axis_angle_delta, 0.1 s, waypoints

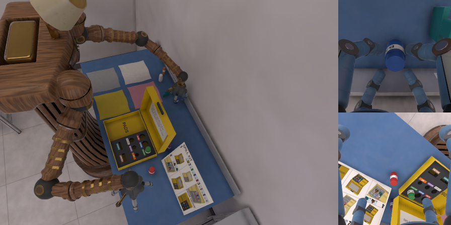R 268 -658 1139, 0 0 -100, 0 100 0, 195, tips 0 -110 179, 109 0 179, 0 109 179, -109 0 179. L 766 68 908, 0 0 -100, -82 58 0, 63, tips 0 41 179, 41 0 179, 0 -41 179, -41 0 179. Base. Camera 289 -859 2392, 21 46 -86, 97 -24 11

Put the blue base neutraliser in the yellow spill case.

right position: 0.0 0.0 0.0; rotation: -0.68 -0.73 -0.03 0.1; index: 0.0 0.0 0.0
left position: 0.0 0.0 -0.5; rotation: 0.11 -0.99 -0.03 0.2; gripper: 5.8; thumb: 0.0 -0.3 0.0; index: -0.3 0.0 0.0; middle: 0.0 0.3 0.0; ring: 0.4 0.0 0.0
